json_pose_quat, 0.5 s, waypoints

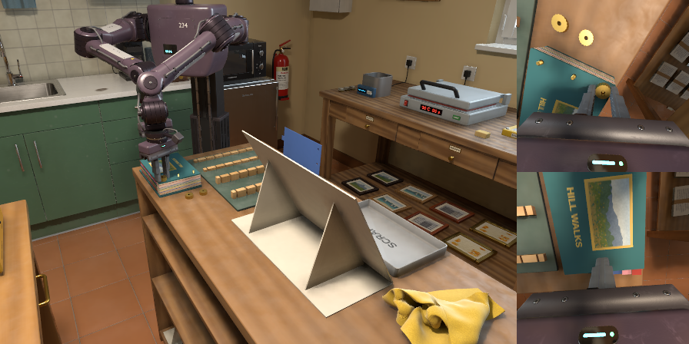R 466 81 65, 11 13 -98, 76 -65 0, 0. L 621 184 68, 0 0 -100, 94 -33 0, 24. Base. Camera 1556 823 603, -85 -29 -43, -32 95 0
{"right": {"position": [0.466, 0.081, 0.065], "rotation": [0.037, -0.904, -0.419, -0.080], "gripper": 0.000}, "left": {"position": [0.621, 0.184, 0.068], "rotation": [0.002, -0.816, -0.578, 0.001], "gripper": 0.024}, "base": [0.000, 0.000, 0.000]}

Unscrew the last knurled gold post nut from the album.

{"right": {"position": [0.466, 0.081, 0.063], "rotation": [0.037, -0.904, -0.419, -0.079]}, "left": {"position": [0.622, 0.185, 0.068], "rotation": [0.002, -0.358, -0.934, 0.000], "gripper": 0.014}}
